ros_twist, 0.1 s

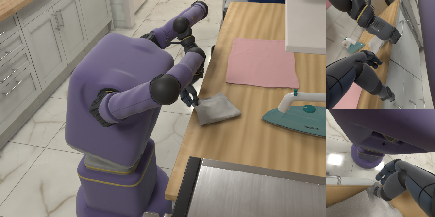R 422 -55 907, 40 -27 -87, -73 48 -48, 18, tips 17 24 105, 26 57 107, 7 57 107. L 390 119 947, 7 8 -99, -69 72 1, 75, tips 17 5 106, 26 -85 107, 7 -85 107. Camera 656 -1144 1730, -25 76 -61, 96 27 -6

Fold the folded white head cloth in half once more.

right_twist: {linear: {x: 0.007, y: -0.003, z: 0.015}, angular: {x: 0.29, y: 0.47, z: -0.05}}
right_gripper: {position: 0.012}
right_thumb: {thumb_x: -0.001, thumb_y: 0.020, thumb_z: -0.003}
right_index: {index_x: 0.000, index_y: -0.021, index_z: 0.000}
right_middle: {middle_x: 0.000, middle_y: -0.028, middle_z: -0.003}
left_twist: {linear: {x: 0.000, y: 0.000, z: 0.000}, angular: {x: 0.00, y: 0.00, z: 0.00}}
left_gripper: {position: 0.075}
left_thumb: {thumb_x: 0.000, thumb_y: 0.000, thumb_z: 0.000}
left_index: {index_x: 0.000, index_y: 0.000, index_z: 0.000}
left_middle: {middle_x: 0.000, middle_y: 0.000, middle_z: 0.000}
